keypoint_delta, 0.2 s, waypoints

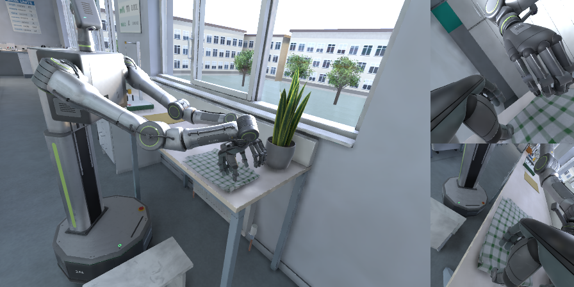R 101 468 734, 20 98 -7, -51 17 84, 52, tips 18 21 148, 25 91 149, 5 91 149, -15 91 145, -33 94 130. L 208 461 829, 25 88 -41, -47 48 74, 52, tips 18 -21 148, 25 -91 149, 5 -91 149, -15 -91 145, -32 -93 130. Camera 1380, 4 41 91, 100 -9 0

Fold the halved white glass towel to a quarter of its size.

R497478503498502503503500496t500499500i500500500m500500500r500500500l500500500 L497478503503497497498502504t500500500i500500500m500500500r500500500l500500500
